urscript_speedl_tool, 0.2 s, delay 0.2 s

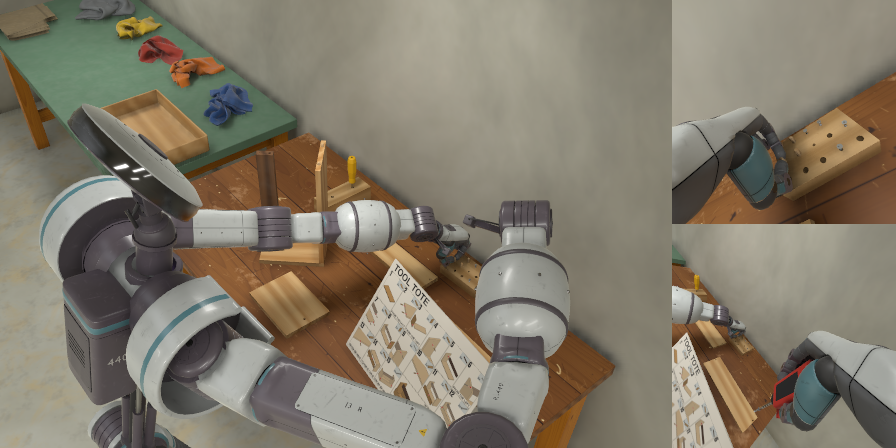R 357 996 991, 0 100 0, 50 0 87, 34, tips 8 29 151, 31 79 153, 7 88 154. L 340 1467 1499, 6 100 6, -77 9 -63, 0, tips 24 -48 132, 28 -71 135, 9 -55 79. Base. Camera 1500, -1 66 75, 100 1 0

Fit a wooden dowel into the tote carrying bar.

speedl(in_tool([0.000, 0.000, 0.000, 0.00, 0.00, 0.00]), a=5) # right
rq_move(214) # right
set_thumb([0.000, 0.000, 0.000]) # right
set_index([0.000, 0.000, 0.000]) # right
set_middle([0.000, 0.000, 0.000]) # right
speedl(in_tool([0.000, -0.004, -0.025, 0.00, 0.00, 0.00]), a=5) # left
rq_move(255) # left
set_thumb([0.000, 0.000, 0.000]) # left
set_index([0.000, 0.000, 0.000]) # left
set_middle([0.000, 0.000, 0.000]) # left
set_base([0.000, 0.000, 0.00])
